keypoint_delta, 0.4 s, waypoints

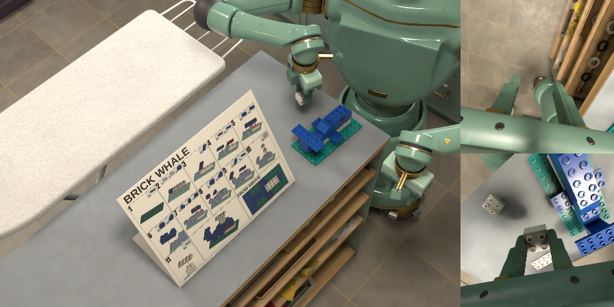R 100 1224 989, -1 100 0, 38 1 -93, 30. L 320 1264 690, 1 100 0, -74 0 68, 48. Base. Camera 2179, -7 83 55, 100 8 0

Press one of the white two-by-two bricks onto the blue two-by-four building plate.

R574495464496501487508501517 L500500500 B500500500
